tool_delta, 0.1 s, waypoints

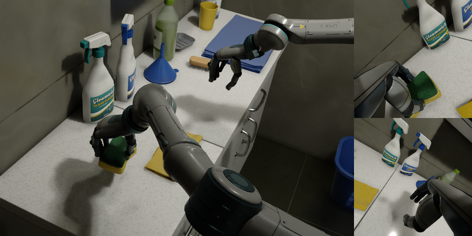R 198 676 1042, -8 99 -8, -80 -2 59, 40, tips 15 20 122, 21 75 123, 4 75 123, -12 75 120, -27 78 107. L -79 740 789, 0 100 1, 91 0 -42, 45, tips 16 -13 123, 21 -73 123, 4 -73 123, -13 -69 120, -28 -68 108. Camera 1689, 7 62 78, 99 -10 0

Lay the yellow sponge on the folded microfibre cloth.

R501500501500500500501t500500500i500500500m500500501r499501501l500499500 L525518499501500501486t499495500i500504499m500501499r500503499l500500500
